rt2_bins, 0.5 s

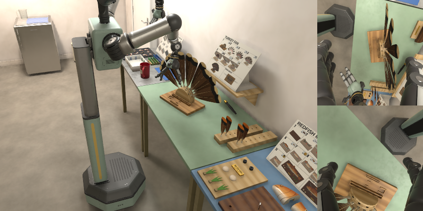R 449 -148 306, -24 -26 -94, -79 62 3, 121, tips 0 -70 146, 23 100 132, 0 68 147, -23 101 131. L 480 201 562, 0 0 -100, 99 16 0, 126, tips 0 76 145, 23 -74 147, 0 -74 147, -23 -74 147. Base. Camera -143 -1616 1120, 28 79 -54, 95 -32 1

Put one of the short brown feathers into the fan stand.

0 151 85 102 111 123 196 43 128 135 128 128 128 128 128 121 128 128 128 128 128 128 128 128 128 128 0 128 128 128 128 128 128 128 128 128 128 128 128 128 128 128
